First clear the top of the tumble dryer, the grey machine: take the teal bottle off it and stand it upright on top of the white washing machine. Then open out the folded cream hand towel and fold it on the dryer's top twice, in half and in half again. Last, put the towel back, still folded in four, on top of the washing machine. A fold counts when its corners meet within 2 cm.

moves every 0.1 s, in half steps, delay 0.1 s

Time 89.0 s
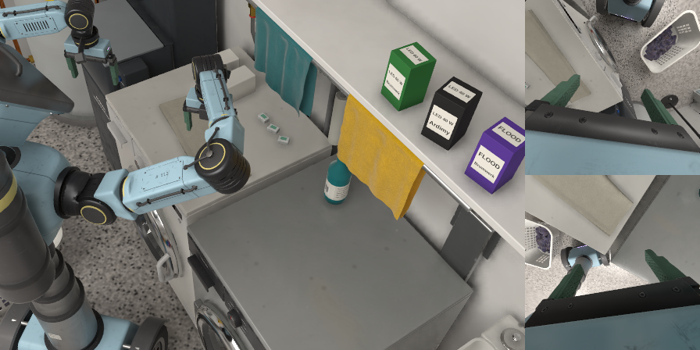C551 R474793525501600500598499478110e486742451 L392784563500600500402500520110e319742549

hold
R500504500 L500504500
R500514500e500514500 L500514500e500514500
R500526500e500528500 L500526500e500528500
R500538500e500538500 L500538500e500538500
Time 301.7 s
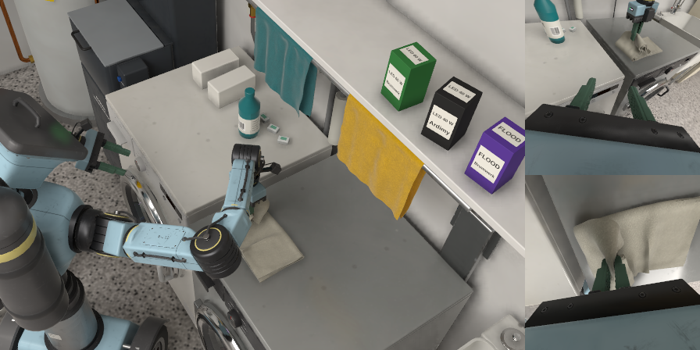C551 R501842496505600494558492419010e482786426 L413825520588547498494507400058e313839558

R508474486477498483500
R508478486474498482500e494466530
R508484488477500483500e487454533
R507486491480500486500e484460527
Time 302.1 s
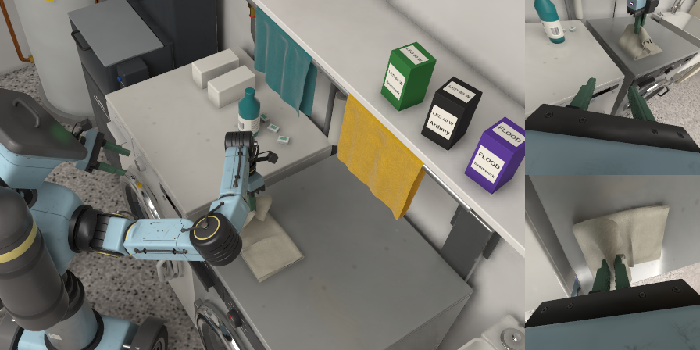C551 R502835493517596477557472422009e482780432 L413825520588547498494507400058e313839558

R505488492485500488500
R504492494490500491500
R501496497494500496500
hold
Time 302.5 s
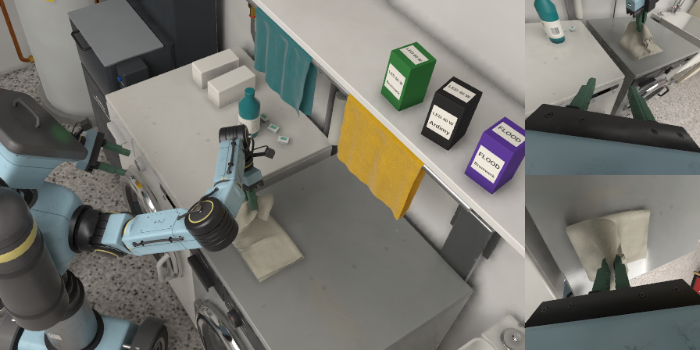C551 R504833491525591467553459426009e480774436 L413825520588547498494507400058e313839558

hold
hold
hold
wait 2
R502482495500500500500e486480497
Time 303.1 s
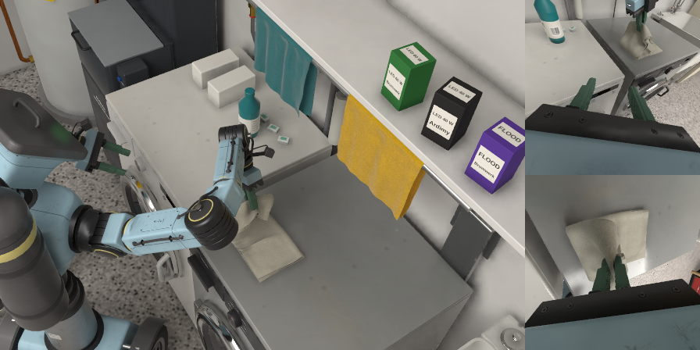C551 R504833491525591466553458427009e480774436 L413825520588547498494507400058e313839558

R505462490501502502500e472464493
R506444487503502501500e472466487
R511440483503502501500e479480482
R520458469500504500500e485490478
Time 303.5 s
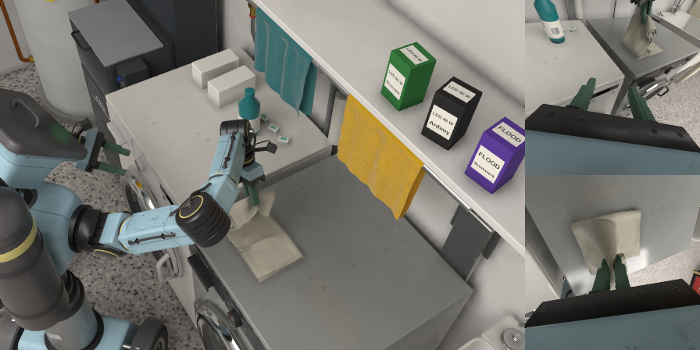C551 R505824489523592468553460425009e475769435 L413825520588547498494507400058e313839558

R528488454494504496500e488500474
R534520447489502493500e494506477
R532540450486502492500
R532546450488502490500
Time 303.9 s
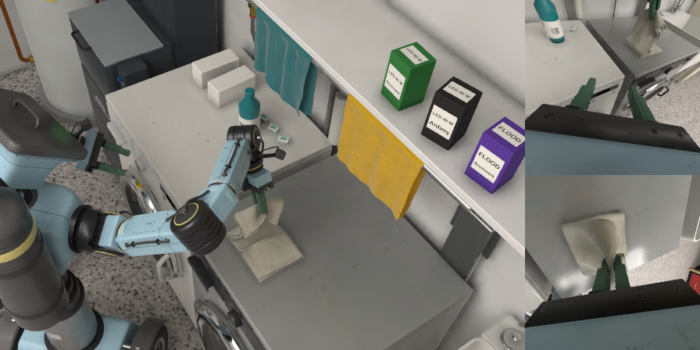C551 R511823479524590463551456426009e473769429 L413825520588547498494507400058e313839558

R532548450488502490500
R532546448488502492500
R532546450488502492500
R532546450488502492500e506516487
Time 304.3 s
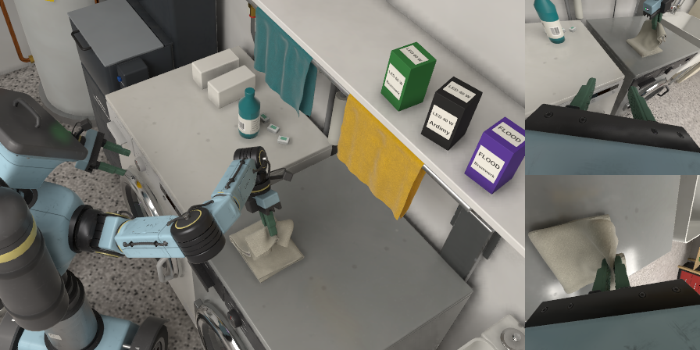C551 R517833470529585456547448429009e473771426 L413825520588547498494507400058e313839558

R531546450489502493500e508518488
R527542458
R523538464500500500500
R519534470508500504500
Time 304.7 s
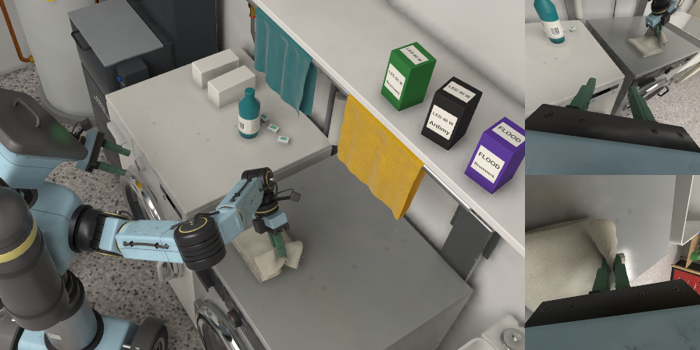C551 R524844458531581451544442432009e474774423 L413825520588547498494507400058e313839558

R516532475514500508500
R513528482519500512500
R508522488525502514500
R504514492528502517500
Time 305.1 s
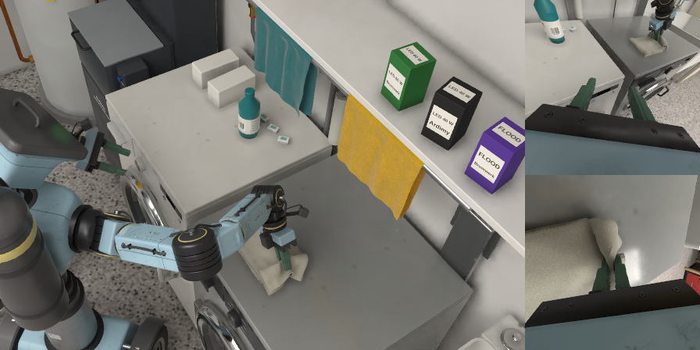C551 R527850453525589461548453426009e473777418 L413825520588547498494507400058e313839558

R503512497528500519500
R502510499528500517500
R502510499527500516500
R499506498522500513500
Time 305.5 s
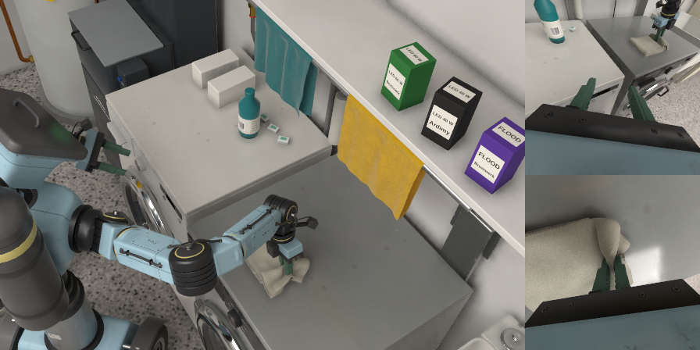C551 R528853453513597480552476418009e471781411 L413825520588547498494507400058e313839558

R500504500514500510500
hold
hold
hold
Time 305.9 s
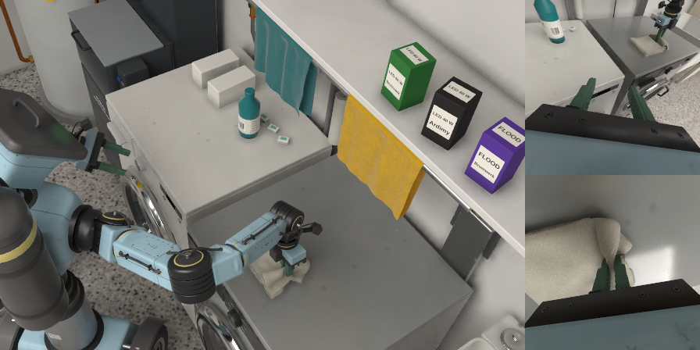C551 R528854452508599488553486417009e471784408 L413825520588547498494507400058e313839558

R502500495505500502510
R507500489508500505530
R510498486509500507500
R508498486509500507524
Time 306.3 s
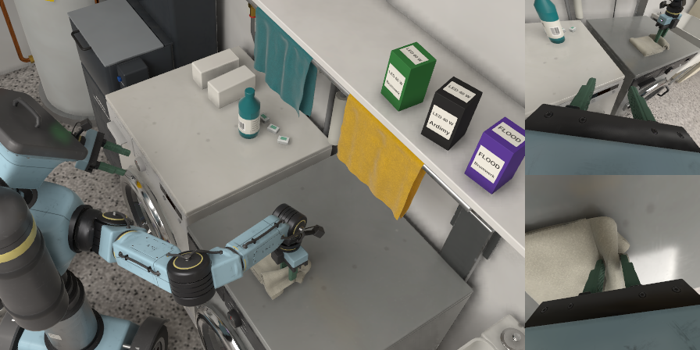C551 R529854451505600492554490416037e470785407 L413825520588547498494507400058e313839558

R508500486511500507500
R510498486508500505509
R508490488506500504500
R505478492505500502500
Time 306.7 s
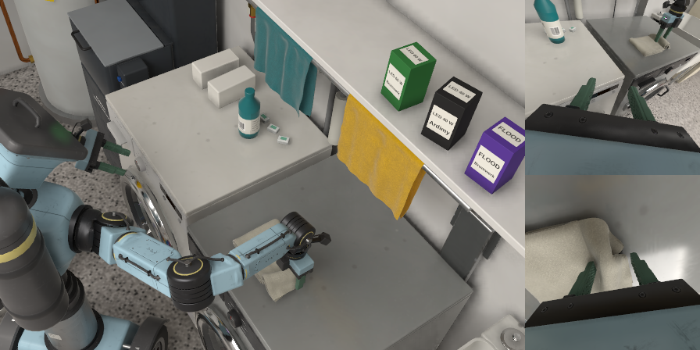C551 R531853448501600498554498416062e470787406 L413825520588547498494507400058e313839558

R502460495503500501500
R501446497
R500448500
R500460500
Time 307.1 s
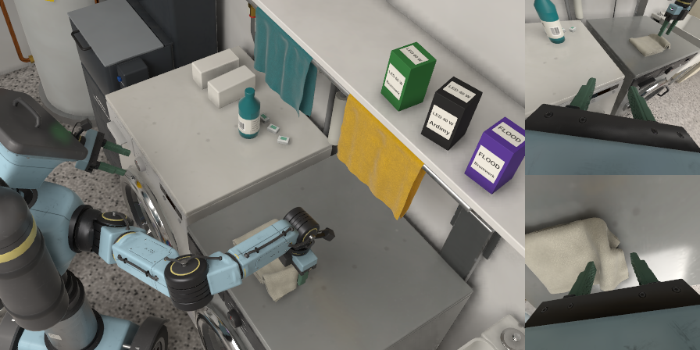C551 R531844447500600500554501416062e469786406 L413825520588547498494507400058e313839558

R500478500
hold
hold
hold
R507506502500500500487
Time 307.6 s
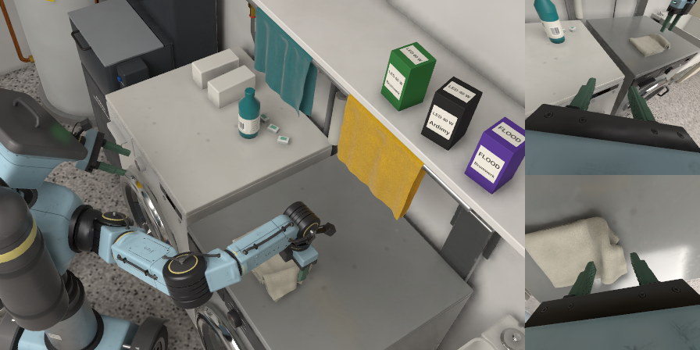C551 R531840447500600500554500416062e469785406 L413825520588547498494507400058e313839558

R515510501500500500475
R520512501
R517512500500500500480
R518512502
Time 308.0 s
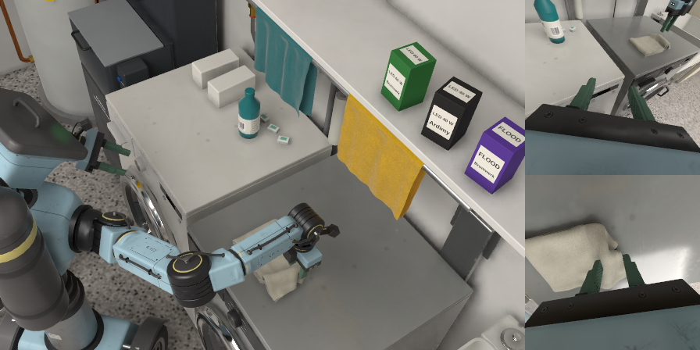C551 R534842447499600500554501416030e470786407 L413825520588547498494507400058e313839558

R518512502499500498487
R517512500
R515512501500500500489
R515516501
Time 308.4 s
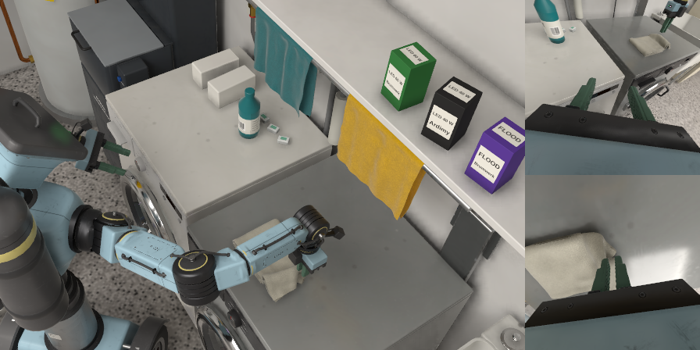C551 R538844447500600500554500416004e473787409 L413825520588547498494507400058e313839558

R513520501
R507530502
R502538499
R500540500
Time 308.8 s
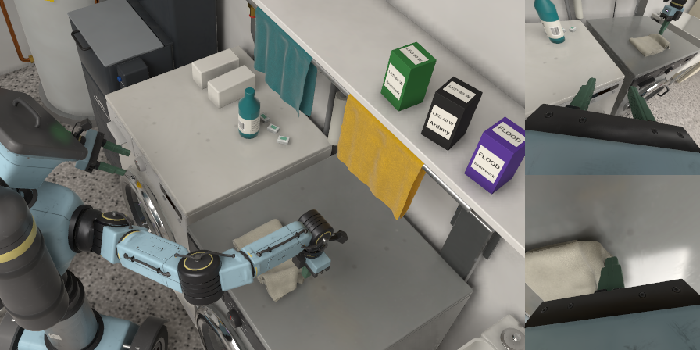C551 R540850448500600500554500416000e475790411 L413825520588547498494507400058e313839558

R500534500
R500520500
hold
hold
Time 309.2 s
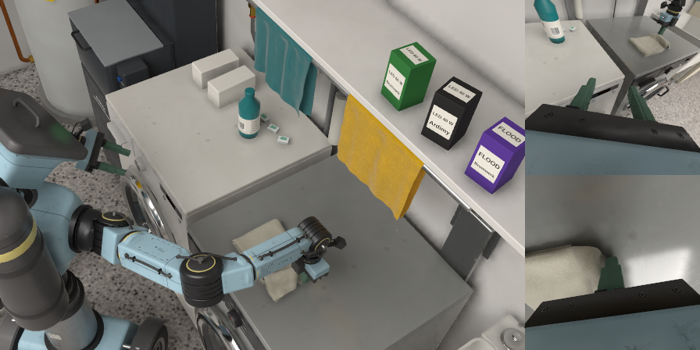C551 R540856448500600500554500416000e476792410 L413825520588547498494507400058e313839558

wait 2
R500502500
hold
R500504500
R500504500
R500504500
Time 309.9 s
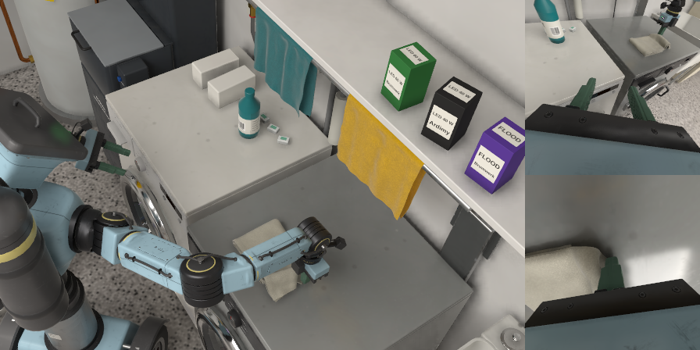C551 R540856448500600500554500416000e476792410 L413825520588547498494507400058e313839558

hold
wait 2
R500502500
hold
R500504500
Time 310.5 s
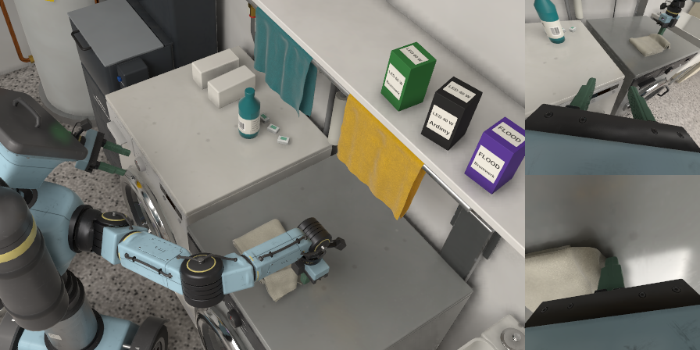C551 R540857448500600500554500416000e476792410 L413825520588547498494507400058e313839558

hold
hold
R500502500
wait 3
R504502499500494500500
R506504500500488500500
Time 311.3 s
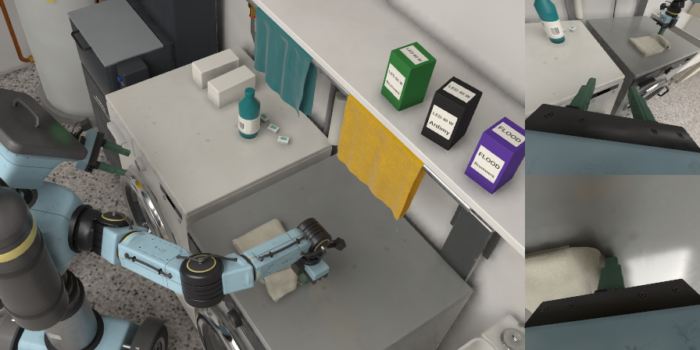C551 R540857448500600500554500416000e476792410 L413825520588547498494507400058e313839558

R511504500500480500500
R515502499497472499500
R516504498497468499500
R518504497500466500500
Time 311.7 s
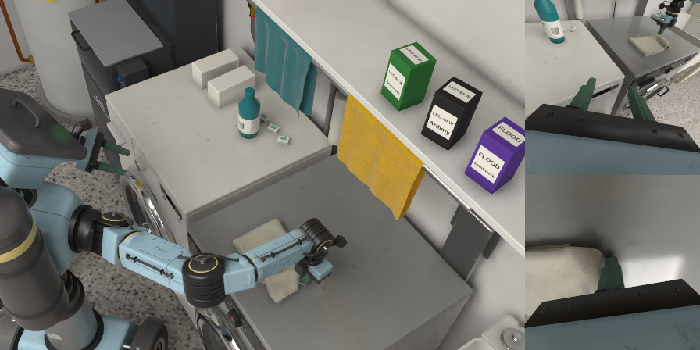C551 R542857448500600500566500425000e477793411 L413825520588547498494507400058e313839558

R520504497500466500500
R519504499499464498500
R519504499499464498500
R520504497500464500500
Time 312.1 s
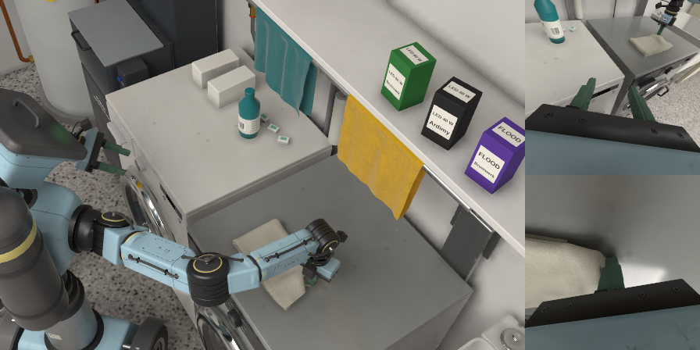C551 R545857447500600500581500441000e479796413 L413825520588547498494507400058e313839558

R520504497500464500500
R518504497499466498500
R516504498499468498500
R517504500500472500500
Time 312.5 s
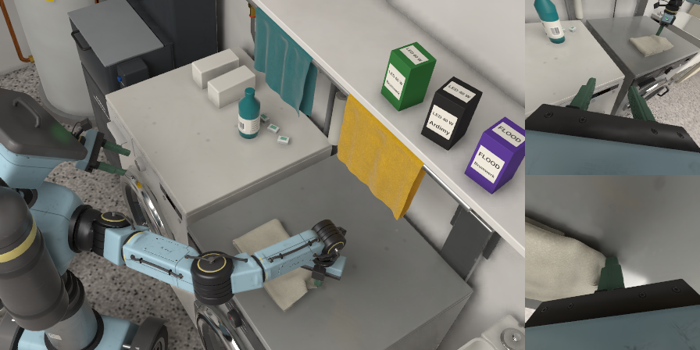C551 R549857447500600500594500467000e482798415 L413825520588547498494507400058e313839558

R513504500500478500500
R508502499500484500500
hold
hold
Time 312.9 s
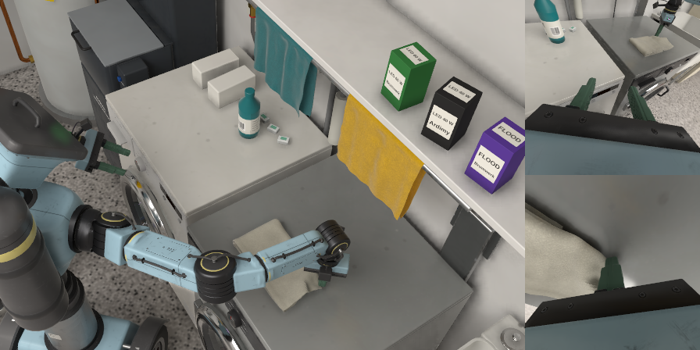C551 R552857446500600500599500483000e483800417 L413825520588547498494507400058e313839558

hold
R503504501
R508504504499498498500
R511504507499494498500
R513504506500494500500
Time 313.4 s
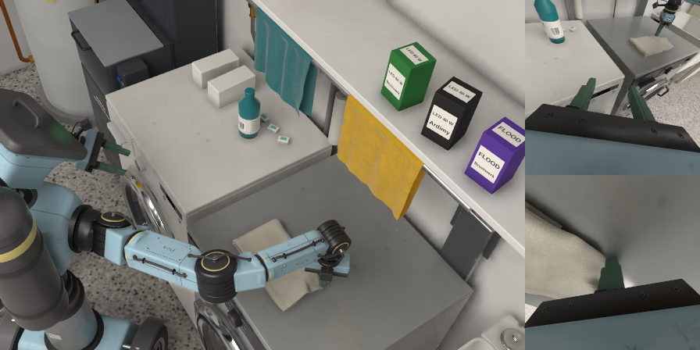C551 R552857447500600500599500485000e483800418 L413825520588547498494507400058e313839558

R513504506502494499500
R512504508502494499500
R512504508500494500500
R508504505500496500500
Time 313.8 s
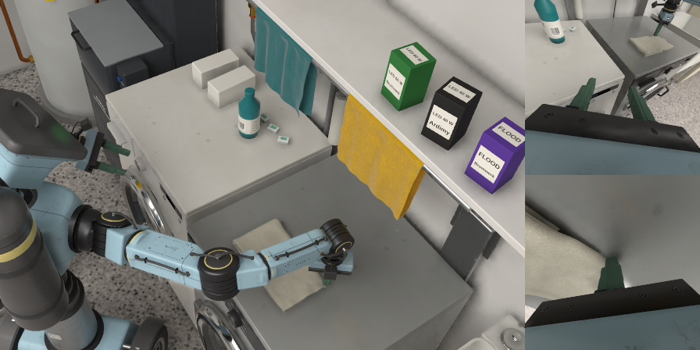C551 R555857448500600500599500489000e485801420 L413825520588547498494507400058e313839558

hold
hold
hold
R498486501500502500500
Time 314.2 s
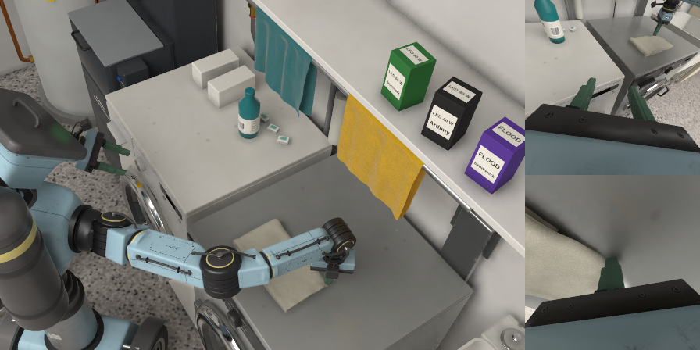C551 R556857448500600500600500491000e486802421 L413825520588547498494507400058e313839558

R493470505500508500510
R479470512500516500507
R465476520500522500505
R452486526500530500500
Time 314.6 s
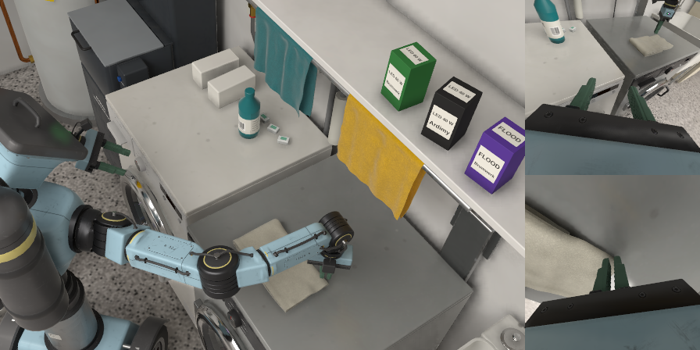C551 R553853450500600500599500485008e485800420 L413825520588547498494507400058e313839558

R444492533500534500506
R441494537500536500500
R443494536503536501505
R442494534503536501500
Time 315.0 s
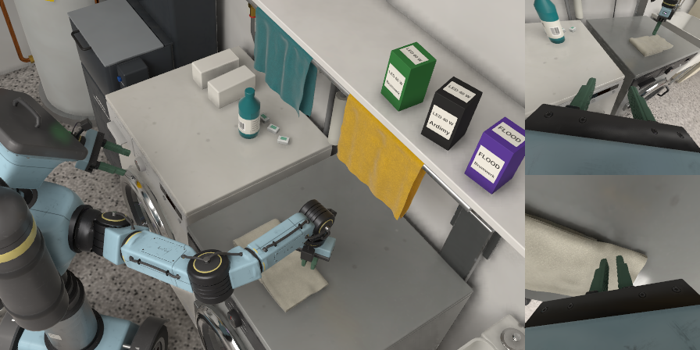C551 R542850456501600499592499462015e480795414 L413825520588547498494507400058e313839558

R442494534501536502506
R440496535501536502500
R442496534501536502505
R442496534500536500500
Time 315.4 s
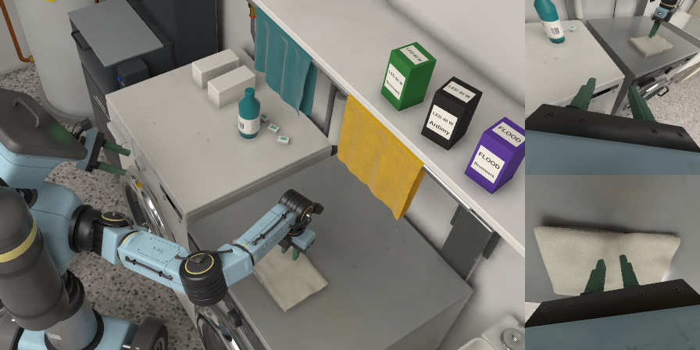C551 R528849465501600500577499436031e476791411 L413825520588547498494507400058e313839558

R446498533500534500500
R453510528501528502500
R462520525501522502500
R473526519501516502500
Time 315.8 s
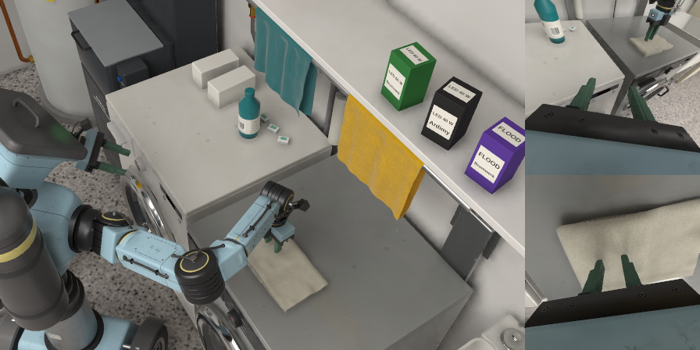C551 R517850471501600499560499420031e474788410 L413825520588547498494507400058e313839558

R481526513501510502500
R490516508
R497506503500502500503
R498502501500500500503
